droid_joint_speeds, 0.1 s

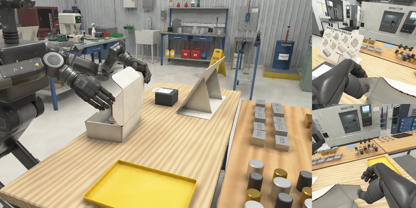R joints 97 55 -86 110 53 -60 115, 581 -175 226, 37 60 -71, 84 -55 -2, 30, tips 15 24 124, 22 69 125, 5 69 125, -12 70 122, -27 72 109. L joints 57 39 -33 107 39 -77 86, 599 177 208, 37 -60 -71, -86 -50 -2, 17, tips 14 -29 124, 20 -58 124, 4 -63 125, -13 -73 121, -27 -60 109. Torso joints 285. Base. Camera 984 -952 538, -25 90 -36, 96 27 1

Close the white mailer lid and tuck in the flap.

[0.04, -0.05, 0.15, -0.31, 0.65, -0.11, 0.01, 0.69, 0.000, 0.000, 0.000, 0.000, 0.000, 0.000, 0.000, 0.000, 0.000, 0.000, 0.000, 0.000, 0.000, 0.000, 0.000, 0.25, -0.01, 0.17, -0.31, 0.53, -0.25, -0.10, 0.70, 0.000, 0.000, 0.000, 0.000, 0.000, 0.000, 0.000, 0.000, 0.000, 0.000, 0.000, 0.000, -0.001, -0.023, 0.001, 0.000, 0.000, 0.000, 0.00]
